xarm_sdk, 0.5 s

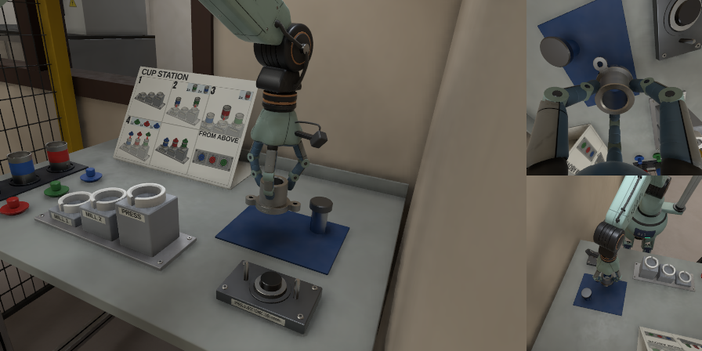R 522 -201 976, 1 0 -100, -63 78 0, 47, tips 0 -31 146, 29 16 146, -25 15 146. Camera -54 -390 1259, 86 32 -40, 36 -93 5
arm.set_servo_cartesian([521.6, -201.2, 975.6, -179.9, 0.3, -141.1])
arm.set_gripper_position(279)
arm.move_thumb(0.0, -31.4, 146.1)
arm.move_index(28.7, 16.4, 146.0)
arm.move_middle(-25.2, 15.4, 146.1)

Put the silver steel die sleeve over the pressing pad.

arm.set_servo_cartesian([460.3, -223.2, 984.2, -180.2, -0.1, -146.7])
arm.set_gripper_position(189)
arm.move_thumb(0.0, -6.5, 135.6)
arm.move_index(-0.3, -1.6, 130.0)
arm.move_middle(2.8, -2.6, 130.1)
